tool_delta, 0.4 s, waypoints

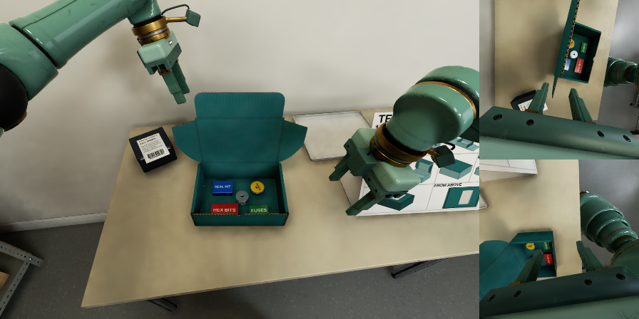R 205 372 228, -20 98 0, 17 4 -98, 66. L -136 300 456, 26 96 -13, 0 -14 -99, 40. Base. Head 0 50. Camera 609, 0 77 64, 100 0 0

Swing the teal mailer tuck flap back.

R500500500500500500501 L556500530501500500500
